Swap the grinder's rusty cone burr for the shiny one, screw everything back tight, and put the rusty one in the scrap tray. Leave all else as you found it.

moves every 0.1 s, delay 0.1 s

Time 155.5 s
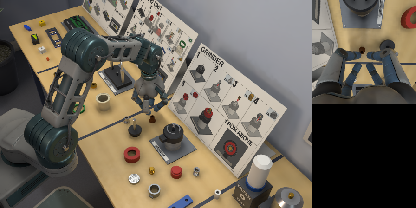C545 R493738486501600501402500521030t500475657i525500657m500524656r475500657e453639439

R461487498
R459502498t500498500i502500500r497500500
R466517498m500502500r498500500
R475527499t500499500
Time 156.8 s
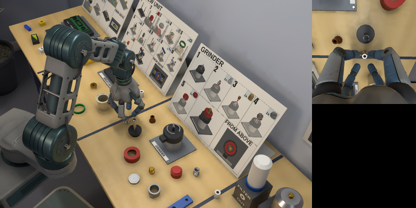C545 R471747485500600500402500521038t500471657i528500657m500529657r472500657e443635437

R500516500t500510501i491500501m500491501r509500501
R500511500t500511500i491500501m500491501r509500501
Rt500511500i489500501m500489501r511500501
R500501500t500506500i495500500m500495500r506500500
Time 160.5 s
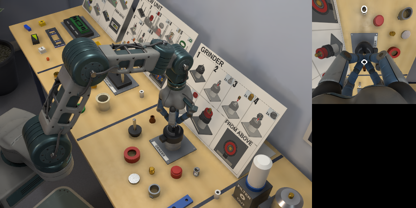C545 R516724456500600500403500523011t500486657i515500657m500516657r485500657e456636422

R500505500
R499506500
R499506500
R500505500
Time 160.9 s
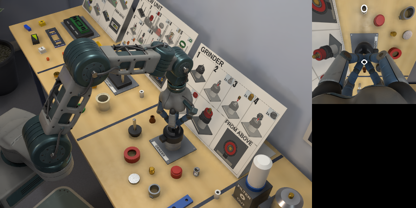C545 R516727456500600500403500523011t500486657i515500657m500516657r485500657e457636423

R500505500
R500506500
R500506500
R500506500
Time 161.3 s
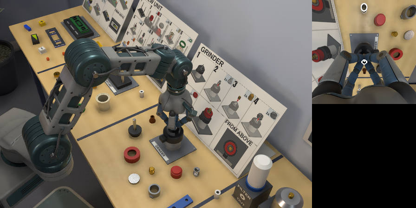C545 R516729456500600500403500523011t500486657i515500657m500516657r485500657e458637423

R500506500
R500505500
R500504500
hold
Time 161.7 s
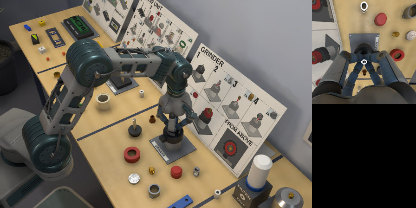C545 R516732456500600500403500523011t500486657i515500657m500516657r485500657e458638423

hold
hold
Rt500504498i492500496m500493496r507500496
R500499500t500501500i499500500m500499500r501500500
Rt500498500i502500500m500502500r498500500
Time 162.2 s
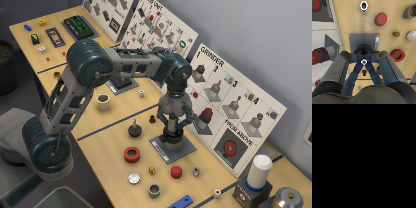C545 R516732456500600500403500523012t500486657i515500657m500516657r485500657e459638423

R500497501t500496500i504500500m500504500r496500500
R500488501t500493500i506500500m500506500r493500500
R500478500t500498500i502500500m500502500r498500500
R498473497t500495500i504500500m500503500r496500500
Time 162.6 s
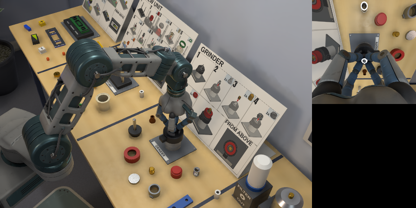C545 R516730456500600500403500523020t500481657i519500657m500520657r480500657e458637423

R495473492t500496500i504500500m500503500r496500500
R488480481t500496500i504500500
R481489470499501500500t500496500i504500500m500504500r496500500e476493477
R474503460i503500500
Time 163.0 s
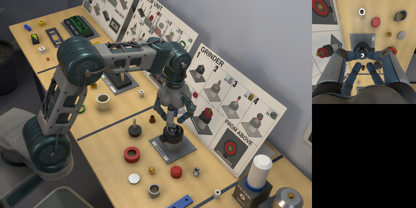C545 R514720452500600501403500523029t500476657i524500657m500524657r476500657e453633419

R470516455500501500500t500496500i504500500m500504500r496500500
R472529457500501501500
R475538462500502501500t500497500i503500500m500503500r497500500
R481544473
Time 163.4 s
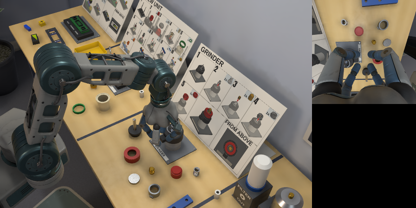C545 R502726434501600500403501525037t500472657i528500658m500528657r472500657e442631408

R487543483500501500500i502500500m500502500r498500500
R494535491
R498524496
R500512499
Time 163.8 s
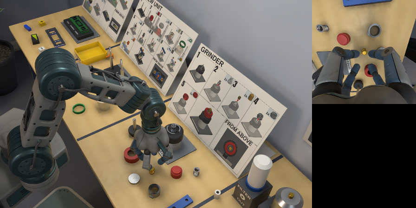C545 R497743426500600500403500526041t500470657i530500658m500530657r470500658e444633406

hold
hold
hold
R500500500
R500502499t500503500i496500500m500497500r504500500
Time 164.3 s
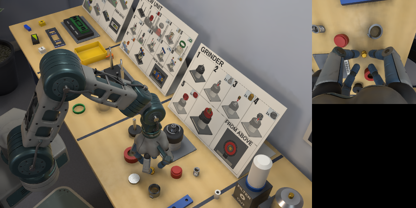C545 R497746426500600500403500526042t500470657i530500658m500530657r469500658e445634407

R500510499t500503499i493500498m500494498r507500498
R500519499t500503500i495500500m500496500r504500500
R500522500t500502500i496500499m500496499r504500499
R500519500t500506498i491500496m500491496r509500496
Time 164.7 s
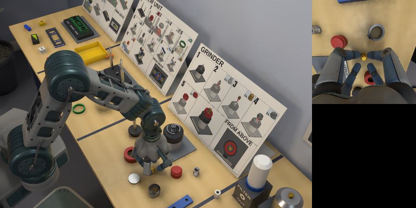C545 R497752425500600500404500526034t500473657i525500657m500526657r474500657e448635408

R500512500t500508501i491500501m500492501r509500501
R500505500t500509501i492500502m500492502r508500502
Rt500509501m500493502r507500502
Rt500500499i498500498m500499499r502500498
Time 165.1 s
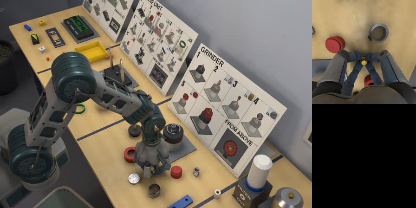C545 R497756425500600500403500526018t500482658i518500658m500519658r482500658e451637409

Rt500505495i488500492m500490493r511500492
Rt500511492i480500487m500481487r520500487
Rt500512493i479500487m500480487r521500487
R500494500m500481489r520500488
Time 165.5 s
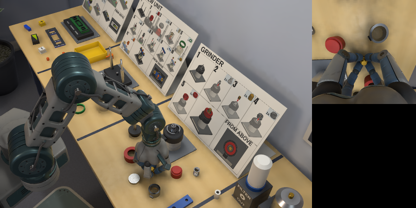C545 R497756425500600500403500526015t500483655i517500656m500517656r483500656e451637409

R500483500
R501468503500499500500
R505455507500498500500
R510448514500497500500
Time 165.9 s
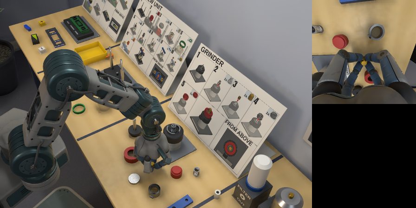C545 R497746426500600500403500525015t500483655i516500656m500517656r483500656e447634408

R514447522500496500500e489493502
R518452530500495501500e500499508
R522458537500495501500
R526468541500495501500
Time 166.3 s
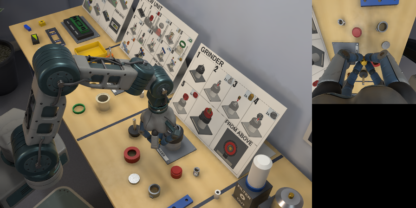C545 R503725436501600500402500519015t500483655i516500656m500517656r483500656e442631408

R527479543500495500500
R524492537
R518504529500498500500
R511513517
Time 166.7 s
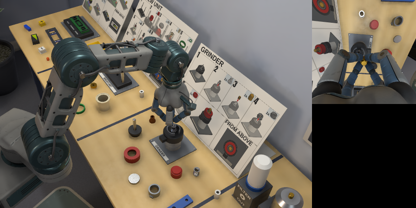C545 R513718452500600500401500514015t500483655i516500656m500517656r483500656e451633418

R506517508
R502514502
R500507500t500510495
hold
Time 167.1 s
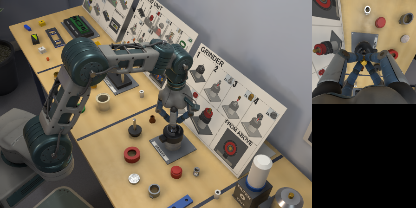C545 R516724455500600500401500513015t500483655i516500656m500517656r483500656e456636422

hold
R500500500
hold
R500500502
R500501502
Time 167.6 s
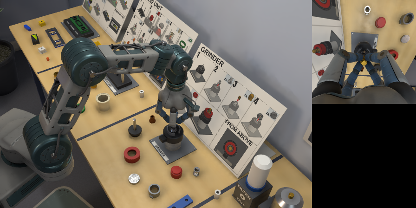C545 R516724455500600500401500513015t500483655i516500656m500517656r483500656e456636422

R500503502
R500505500
R500505500
R500506500
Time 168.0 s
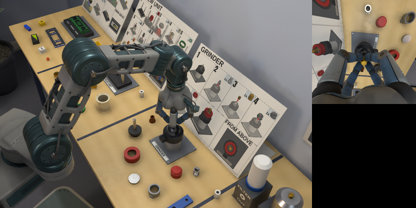C545 R516726456500600500401500513015t500483655i516500656m500517656r483500656e456636422

R500506501
R500504500
hold
R500501501
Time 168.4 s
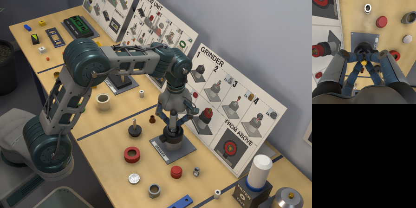C545 R516728456500600500401500513015t500483655i517500656m500517656r483500656e457636423

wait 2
R500501501500524500500
R500500501500548500500e500500500
R500500501500558500500
R500500501500560500500
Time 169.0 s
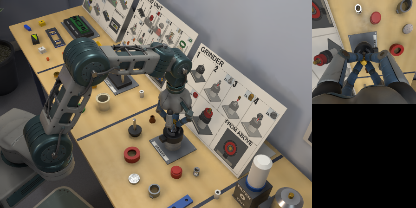C545 R516728456500600500411500545015t500483655i517500656m500517656r483500656e457636423

R500500501500560500500
R500500501500560500500
R500500501500560500500e501501501
R500500501500560500500
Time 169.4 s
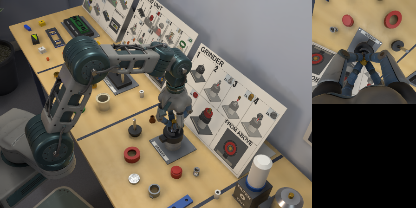C545 R516728456500600500477500597015t500483655i517500656m500517656r483500656e457635424

R500500501500559500500
R500501501500559500500
R500500501501560500500
R500500501501560500500
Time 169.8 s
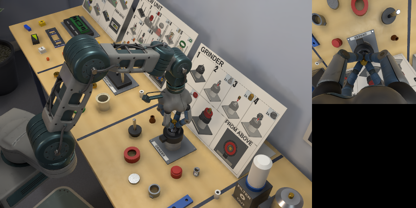C545 R516728456500600500560500580015t500483655i516500656m500517655r483500656e457635424

R500500501500559500500e501500501
R500500501500559500500
R500500501500560500500
R500500501501560500500
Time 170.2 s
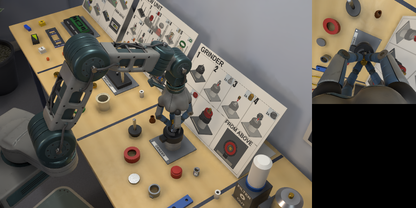C545 R515728456501600500600499506015t500483655i516500656m500517656r483500656e457634425

R500500501501559500500
R500500501500559500500
R500500501500560500500e501500502
R500500501500560500500
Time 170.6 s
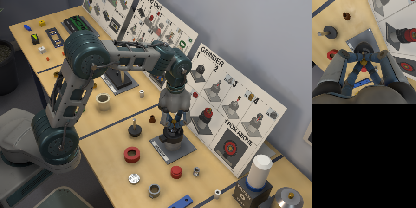C545 R516728456500600500569500427015t500483655i516500656m500517656r483500656e457633426

R500500501501559500500
R500500501500560500500
R500500501500560500500
R500501501500556500500t500507496i484500491m500486492r516500491
